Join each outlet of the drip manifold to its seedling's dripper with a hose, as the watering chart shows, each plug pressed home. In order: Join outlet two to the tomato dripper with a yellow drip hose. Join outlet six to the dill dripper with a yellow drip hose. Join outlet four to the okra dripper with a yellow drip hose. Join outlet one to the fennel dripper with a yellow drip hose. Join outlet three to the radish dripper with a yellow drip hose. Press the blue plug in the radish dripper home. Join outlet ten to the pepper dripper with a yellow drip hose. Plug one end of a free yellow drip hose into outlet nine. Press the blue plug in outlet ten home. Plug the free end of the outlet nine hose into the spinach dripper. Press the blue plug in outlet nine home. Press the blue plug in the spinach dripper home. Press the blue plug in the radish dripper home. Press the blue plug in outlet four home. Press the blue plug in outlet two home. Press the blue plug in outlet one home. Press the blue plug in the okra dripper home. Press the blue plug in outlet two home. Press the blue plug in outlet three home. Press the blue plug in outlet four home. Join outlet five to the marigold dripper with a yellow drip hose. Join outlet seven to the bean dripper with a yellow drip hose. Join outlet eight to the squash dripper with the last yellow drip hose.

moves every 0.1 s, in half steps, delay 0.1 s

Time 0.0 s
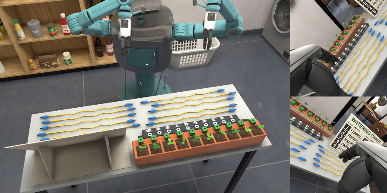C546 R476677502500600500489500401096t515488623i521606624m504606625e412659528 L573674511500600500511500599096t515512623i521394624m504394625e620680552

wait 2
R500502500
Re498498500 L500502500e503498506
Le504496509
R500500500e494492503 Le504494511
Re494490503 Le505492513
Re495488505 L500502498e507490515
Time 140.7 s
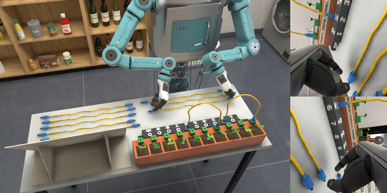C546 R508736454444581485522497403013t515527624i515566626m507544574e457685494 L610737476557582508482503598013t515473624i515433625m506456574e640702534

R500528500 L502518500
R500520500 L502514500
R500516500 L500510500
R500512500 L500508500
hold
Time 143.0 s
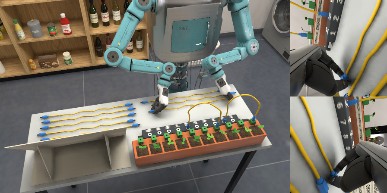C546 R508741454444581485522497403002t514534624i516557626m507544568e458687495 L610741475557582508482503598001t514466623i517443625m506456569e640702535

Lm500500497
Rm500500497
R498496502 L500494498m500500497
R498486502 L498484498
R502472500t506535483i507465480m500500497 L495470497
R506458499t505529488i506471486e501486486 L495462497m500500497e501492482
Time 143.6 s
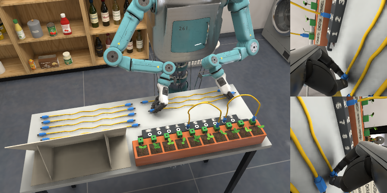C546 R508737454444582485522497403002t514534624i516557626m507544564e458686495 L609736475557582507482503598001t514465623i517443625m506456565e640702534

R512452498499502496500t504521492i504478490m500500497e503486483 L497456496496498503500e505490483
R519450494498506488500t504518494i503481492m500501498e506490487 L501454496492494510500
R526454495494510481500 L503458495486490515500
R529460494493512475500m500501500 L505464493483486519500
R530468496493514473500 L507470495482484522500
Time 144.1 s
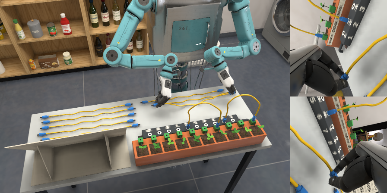C546 R514726453455588485516491402003t515532624i516557626m507545562e459684492 L609726474547588503475510596001t514465623i517444625m506456563e642700533

R528472497492514471500 L507472495480484522500
R528474497490514469500 L507476495478484522500t506471487i505528486m500499499
R528478497490514469500 L505478495478484522500t505478491i504521490m500499498
R530482496492514469500 L505480495478484522500t504485495i502515495
R529484492492516469500 L507484497478484524500i503515494
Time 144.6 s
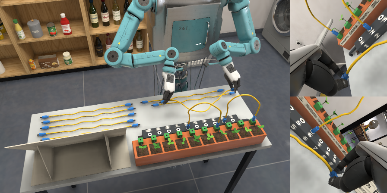C546 R523720451481596482496481402004t515532624i516557626m507545562e461687493 L610719471525596489456521587002t517466623i516443625m506455561e643702538

R529488491490516469500e509510504 L507486497478484524500m500500501
R531490490490514469500 L507486495478484522500
R531494490490514469500t503524491i504478490 L507488493480486522500
R529498491492514469500t502520493i503482492 L508490490480486522500e510502521
R531500490492514469500t503523491i504478490 L508492490480486522500
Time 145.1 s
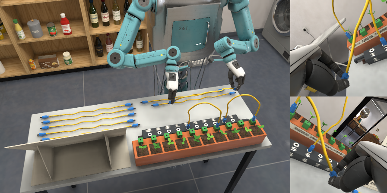C546 R531718449504597475478477405003t515532624i516556626m507545562e464691495 L612716469508596475441525576003t517467624i517443625m506455562e645703545

R530502488490514469500t503522492i504479491 L508492490481486520500
R530502488490516469500t503523491i504478490 L510494490481486520500
R531502490492516469500t504527489i505474488 L510496490481486520500
R533502490490514467500t504530487i506471486 L510496488481486520500
R532504488490514467500t505533484i506467482e517516513 L510496488481486520500
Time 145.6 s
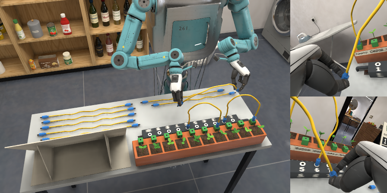C546 R541718445527590465458478412003t515533624i516557626m507545562e468696500 L614715466494591459427524563003t517467624i517443625m506455562e646704551

R532504486490514469500t505537482i507464479e520514510 L510496488481486520500
R532502488492514469500t504530487i506470485 L510496486481488520500
R532504486492514469500t503523491i504477489m500500499 L510498486481488520500t500483494
R534508484490516469500t503518494i503481493 L510498486481486520500
R537508483490516469500t504522492i504478490 L511498484481486520500e496504511
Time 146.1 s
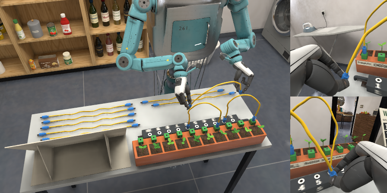C546 R550719440545575453441486420003t514533624i517557626m507545562e475701504 L616713461484580443415519550003t517467624i517443625m506455562e644706556

R539508482492514469500t503519493i502481492 L513498481482486522500e496502509
R539508480492514469500m500500501 L513498483482486522500e490504512
R539508478491512473500 L511498484481486520500e486506513
R538510477494508481500t503519494 L512498486481486520500e488506510
R540514472496506489500 L510498486483488517500
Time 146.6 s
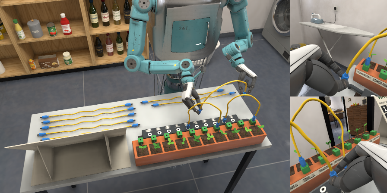C546 R562721433557558441430497429003t515533624i516557626m507545562e485705506 L619712456478564426406507535003t516467624i517443625m506455562e642707559

R534518473 L506498489486490515500
R527524479500500498500t503521492i504480491 L505498493492492510500
R517526485t504525490i505476489 L503498495495496505500
R512524490t503519493i503482493e513496493 L502500498496498503500
R507516495 L502500500498498502500
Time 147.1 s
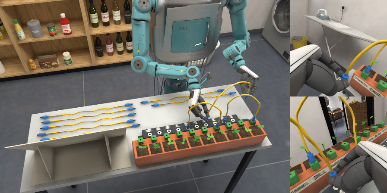C546 R568727429557557441429497429003t515533624i516557626m507545562e493704504 L620712454477558421404503530003t516467624i517443625m506455562e640708560

L500500500
Ri504481492
hold
hold
hold
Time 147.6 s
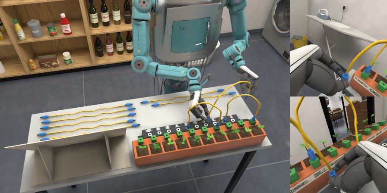C546 R568727428557557441429498429003t514534624i521557626m507545562e493704504 L620712454477557421404502529003t516466624i517443625m506455562e640708560

hold
hold
Rt506518494i498481492
hold
R500500498504500497500
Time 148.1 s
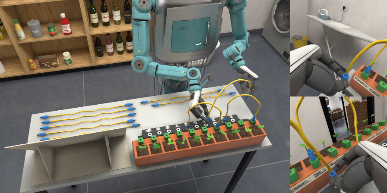C546 R568727428557557441429498429003t515533624i516557626m507545562e493704504 L620712454477557421404502529003t516466624i517443625m506455562e640708560

R499502496511500494500
R497504494515500491500
R497506496517500491500
R497506496519502490500
R499504496519500490500
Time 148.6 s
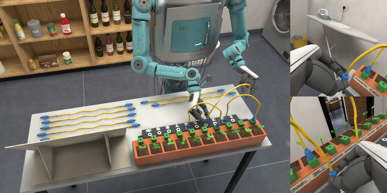C546 R568729428562560449429514431003t516533624i516557626m507545562e493704504 L620712454477557421404502529003t516466624i517443625m506455562e640708560

R500502498513500493500
R498502498506500497500
hold
R500500500
hold
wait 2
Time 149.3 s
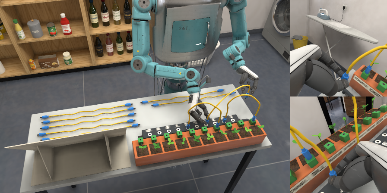C546 R568729427563561452430519431003t516533624i516557626m507545562e492704503 L620712454477557421404502529003t516466624i517443625m506455562e640708560

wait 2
R500500502493500503500
R500500502485500509500
R500500502482500512500
R502500502481500510500t501519493i503481492
R500500502481500510500e500500500
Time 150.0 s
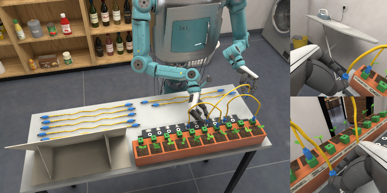C546 R568729428559559446429507430003t516533624i516557626m507545562e493704504 L620712454477557421404502529003t516466624i517443625m506455562e640708560

R500502502483500509500
R500500500489500506500
hold
hold
Lt503483494i502515494
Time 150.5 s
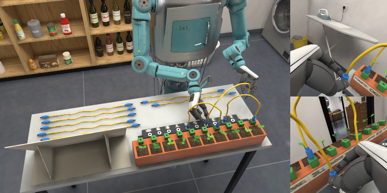C546 R568729428556557440429496430003t516533624i516557626m507545562e493704504 L620712454477557421404502529003t516466624i517443625m506455562e640708560

hold
hold
R500500500498500502500
R500504500
R500506502
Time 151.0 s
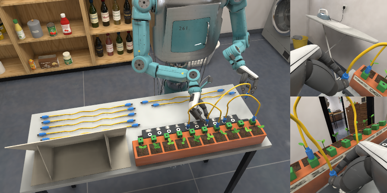C546 R568729428556557440429495430003t516533624i516557626m507545562e493704504 L620712454477557421404502529003t517467624i517443625m506455562e640708560

R500508502
R500508500
R500508500
R498510500
R498510500t501521492i504479491
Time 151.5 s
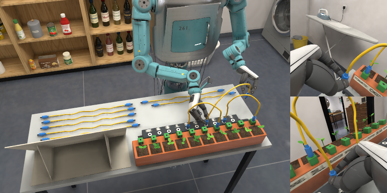C546 R568731428556557439429495430003t516533624i516557626m507545562e493705505 L620711454477557421404502529003t517467624i517443625m506455562e640708560

Rt501524491i505475489
Rt502528488i506472486
Rt502531486i506469484
Rt503536482i508464479
R498508500t503538481i508463478
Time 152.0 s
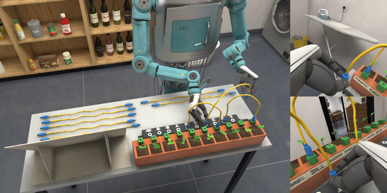C546 R568731428556557439429495430002t516534624i516557626m507545562e493705505 L620712454477557421404502529003t517467624i517443625m506455562e640708560

R498512500t503537481
R498514500
R498514500
R498514500
R498516500
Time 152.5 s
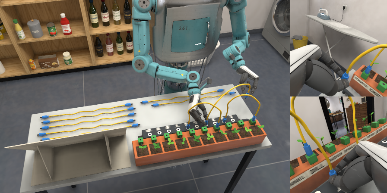C546 R568732428556556439429495430002t516534624i516557626m507545562e493705505 L620711454477557421404502529003t517467624i517443625m506455562e640708560

R498516500
hold
R498514500
R498514500
hold
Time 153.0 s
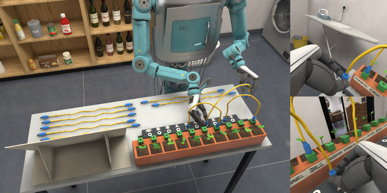C546 R568733428556556439429495430002t516534624i516557626m507545562e494705506 L620711454477557421404502529003t517467624i517443625m506455562e640708560

hold
R498510500
R496508501
hold
R496506501
hold
Rt502537481i508462477
Lt501483494
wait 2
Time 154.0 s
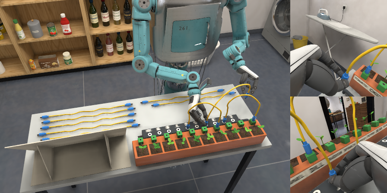C546 R568733428556556439429495430002t516534624i516557626m507545562e494705506 L620711454477557421404502529003t516466624i517443625m506455562e640708560

R496504501
R496500501
R496498501
R496496501500502500500
R496496501
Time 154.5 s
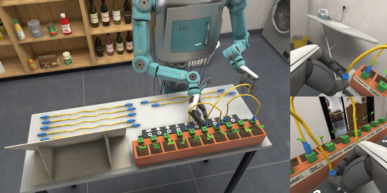C546 R568732428556557440429495430002t515534624i516557626m507545562e494705506 L620712454477558421404502529003t516466624i517443625m506455562e640708560

R496496501
hold
hold
R496498501
hold
hold
R500500500
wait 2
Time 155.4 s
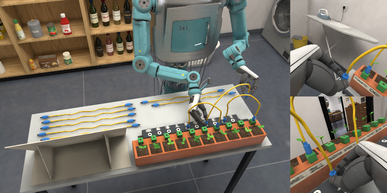C546 R568732428556557439429495430002t514534624i516557626m507545562e494705506 L620712454477557421404502529003t516466624i517443625m506455562e640708560

hold
Rt501523491i505475489
Rt500504499i501496499
R498500500t500499500i500501500
Rt500499500i500501500
Rt500499499i500501499
Rt500499499i500502499
Rt500494499i499508499m500499503
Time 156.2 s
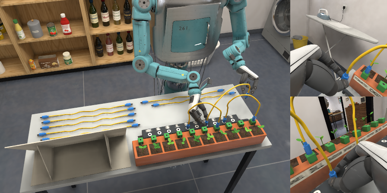C546 R568732428555557439429495430007t514531624i516559625m507545562e494705506 L620712454477557421404502529003t516466624i517443625m506455562e640708560

Rt500493500m500500504
Rt500496501m500499505
Rt501500501i500501500m499499507
hold
Rm499501504
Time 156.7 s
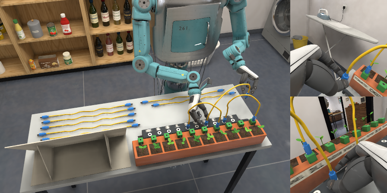C546 R568732428555557439429495430014t515526624i515567625m506544571e494705506 L620712454477557421404502529003t516466624i517443625m506455562e640708560

R496498503t500501500m500500502
R490494510m500500502
R481490518
R474484523m500500502
R466476527
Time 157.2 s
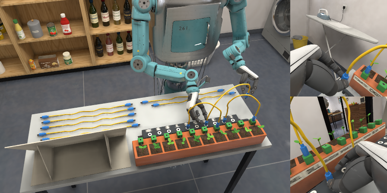C546 R564730432555557439429495430013t515527624i515566625m506544573e490706508 L620712454477557421404502529003t516466624i517443625m506455562e640708560

R458468528
R451468532e443496513
R440476536500500502500
R430486540501498506500
R425494543502494512500
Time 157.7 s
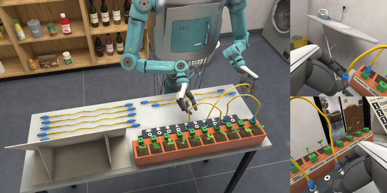C546 R549723441555558440429494430013t515527624i515566625m506544574e474705513 L620712454477557421404502529003t516466624i517443625m506455562e640708560

R423496545505490517500e416476518
R429496542509488525500e420468509
R438498538509486529500e433466502
R449498532508486531500e447466498
R456500525508486533500 L495500497500498500500
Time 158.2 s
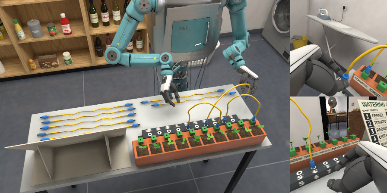C546 R531723453546573450440484421013t515527624i515566625m506544574e454697516 L620712454477557421404502529003t516466624i517443625m506455562e640708560

R463500519510486533500 L486498490498492498500
R469500518510486533500 L474496482496484499500
R470500516510486533500 L462494472496480499500
R474500515510484531500 L459494465498480498500e437510445
R478502514510484531500 L462496460498480498500e456500437
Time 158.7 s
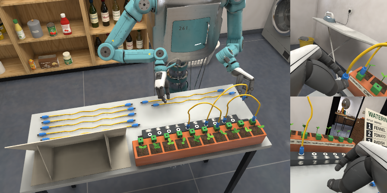C546 R521724459526590464460476412013t515527624i515566625m506544574e448691514 L612710447490555417401504514002t516466624i517443625m506455562e626711551

R480502514510486533500 L468496457498484498500e473490434
R484500511510486533500 L475498452498492498500e490484435
R487502508510484531500 L484500448500496500500e497482440
R487504507510486531500 L492500445500498500500e492484447
R489502506510486533500 L494500446t503480492i503517493e486484456
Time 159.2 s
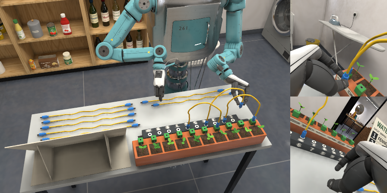C546 R516724461504596474478475406013t515527624i515566625m506544574e447688509 L607710435497554416400505507002t516466624i517443625m506455562e622707535

R491504508510486533500 L496502448500500500500t502481493i502515494e484484460
R491504506510486531500 L499506451t503478491i503519491e487484464
R493504505510484531500 L498512458t503475489i503524489
R495504505510484533500 L500512465t504471487i503527486
R495504505508486533500 L499510476t506472487i499528485
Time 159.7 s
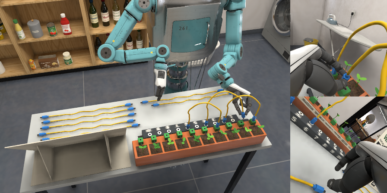C546 R513725464478596482498481402013t515527624i515566625m506544574e451688504 L606712422497554416400505507000t513457620i519450623m506455562e618703526

R496504503508486531500 L499508486t505481492i503522488
R499504504509486529500 L501504494t503509504i498492503m500502506
R500498500496506489500 L501498504t504504504i499496503m500502512
R502496498 Lt504502503i499498502
Lt502498502i500502501
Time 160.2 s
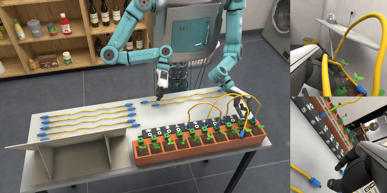C546 R513725464472594482502482402013t515527624i515566625m506544574e452689504 L606713421497554416400505507000t515461624i516447625m506457573e618703525

L500500500t500496501i500504500
Lt500495500i501505499
Lt500493499i501506498
Lt501491498
Lt503479491i504520491m500500498
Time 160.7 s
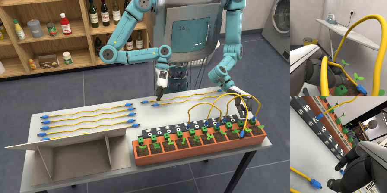C546 R513726464472594482502482402013t515527624i515566625m506544574e452689504 L606713421497554416400505507000t515458625i516448626m506457574e618703525

Lt505466482i507533482m500500497
Lt506461477i509539476m500500497
Lm500500497
Lt507463478m500500497
Li508537476m500500497
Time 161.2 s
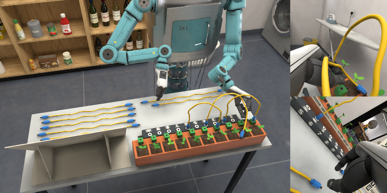C546 R513726464472594482502482402013t515527624i515566625m506544574e452689504 L606713421497554416400505507000t510455623i517451625m506456570e618703525

Lt510463479m500500497
Lt511473485i505520484m500500497
Lt511474486i504518486m500500497
Lm500500497
Lt511478489i503514490m500501499
Lt509496498i500497500m500501500
Lt506518504i496477507m500503504
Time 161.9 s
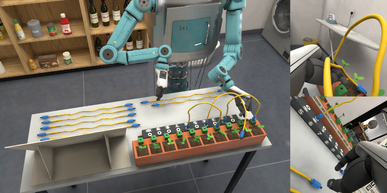C546 R513726464472594482502482402013t515527624i515566625m506544574e452689504 L606713421497554416400505507000t508446620i519463619m506453568e618703525

Lt506522504i496472506m500502504
Lt505524505i496473507
Lm500501503
Lt505511502m500501501
Lm500501501
